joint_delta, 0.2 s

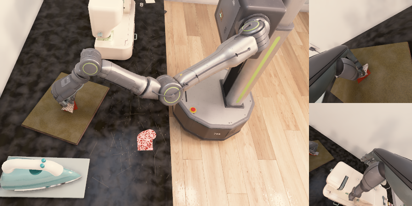R joints 118 -3 39 10 -114 35, 696 140 438, 0 0 -100, 100 0 0, 114, tips 18 -13 147, 25 124 148, 5 125 149, -15 125 145, -33 123 122. L joints 57 37 63 -158 87 -164, 852 496 33, 0 0 -100, -95 -31 0, 0, tips 17 -46 149, 20 -62 150, 8 -54 75, -12 -51 67, -26 -49 61. Torso joints 460. Camera 575 1075 874, -8 -57 -82, -100 0 9

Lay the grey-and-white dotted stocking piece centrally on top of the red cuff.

R501500497500502500500 L497498498500494500500t503475491i505524490m500500500r500500500l501500501
